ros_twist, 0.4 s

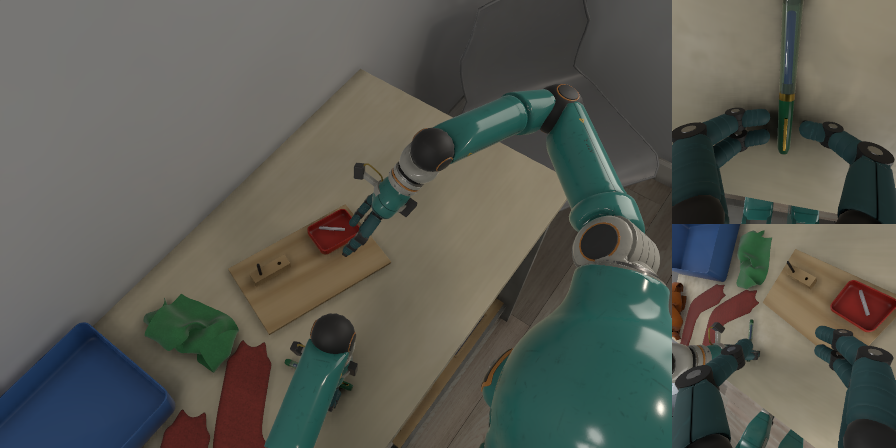R 500 -150 952, 39 46 -80, 21 -89 -41, 69, tips 0 -44 145, 12 42 147, -12 43 147. L 433 60 762, 2 0 -100, 9 -100 0, 29, tips 0 24 129, 12 -22 130, -12 -22 130. Base. Camera 182 417 2010, 29 -46 -84, -88 -48 -4

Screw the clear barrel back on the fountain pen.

right_twist: {linear: {x: 0.000, y: 0.000, z: 0.000}, angular: {x: 0.00, y: 0.00, z: 0.00}}
right_gripper: {position: 0.070}
right_thumb: {thumb_x: 0.000, thumb_y: 0.000, thumb_z: 0.000}
right_index: {index_x: 0.000, index_y: 0.000, index_z: 0.000}
right_middle: {middle_x: 0.000, middle_y: 0.000, middle_z: 0.000}
left_twist: {linear: {x: 0.000, y: 0.000, z: 0.014}, angular: {x: 0.00, y: 0.00, z: 0.00}}
left_gripper: {position: 0.031}
left_thumb: {thumb_x: 0.000, thumb_y: 0.004, thumb_z: 0.001}
left_index: {index_x: 0.000, index_y: -0.005, index_z: 0.000}
left_middle: {middle_x: 0.000, middle_y: -0.005, middle_z: 0.000}
cmd_vel: {linear: {x: 0.000, y: 0.000}, angular: {z: 0.000}}
